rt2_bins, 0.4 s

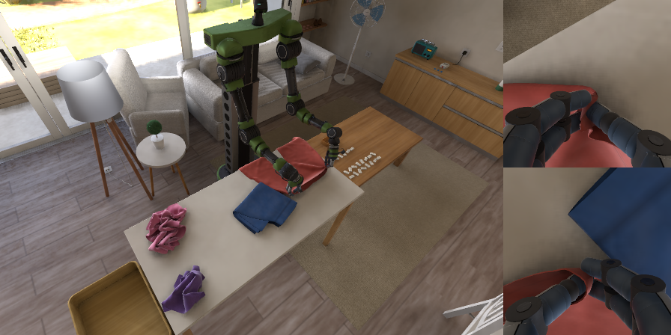R 644 -192 837, 0 0 -100, -35 -94 0, 0, tips 0 -3 145, 12 3 146, -12 5 147. L 623 164 838, 0 0 -100, 83 -55 0, 0, tips 0 7 146, 12 -5 146, -12 -5 148. Base. Camera 1200 -1044 2140, -49 45 -75, 62 78 5

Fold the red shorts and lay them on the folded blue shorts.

0 138 129 115 129 129 132 255 128 128 128 128 128 128 128 128 128 140 132 114 132 136 149 255 128 128 128 128 128 128 128 128 128 128 128 128
